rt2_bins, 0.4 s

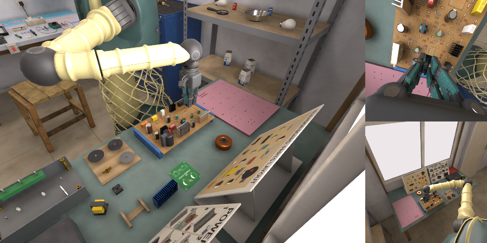R 505 -474 98, 1 1 -100, -85 52 0, 14. Base. Camera 644 -1177 629, -18 71 -68, 97 24 0

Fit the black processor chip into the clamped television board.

0 118 125 104 127 128 124 234 128 128 128
